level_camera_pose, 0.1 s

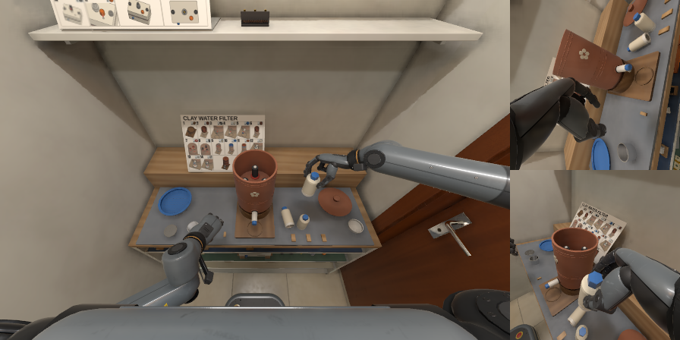R 210 487 367, -37 91 -20, -51 -2 86, 39, tips 17 18 123, 26 74 125, 6 73 125, -14 43 56. L -165 622 238, -30 89 34, -58 11 -81, 20, tips 17 -21 124, 26 -72 125, 6 -44 74, -13 -40 66. Base. Head 0 50. Camera 875, 0 77 64, 100 0 0
R553622342463591480449498586039t500500500i500500500m500500500r500500500 L459655309470589534442511419020t500500500i500500500m500500500r500500500 B500500500 E500500

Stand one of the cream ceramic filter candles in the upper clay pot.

R545612344462591481451498587025t503522495i499488498m500489497 L459656309470589534442511419020t500501500i500499500r500499499 E501500
